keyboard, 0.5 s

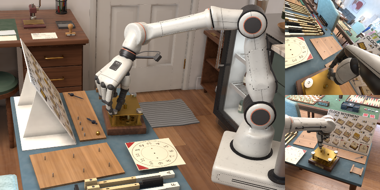R -50 809 1487, 1 100 0, -65 0 -76, 7, tips 19 47 176, 22 87 178, 9 64 89, -14 61 80, -31 59 73. Base. Camera 913, 3 45 89, 100 -7 0

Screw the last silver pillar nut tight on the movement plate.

> e12 x7 thumb 2 1 0
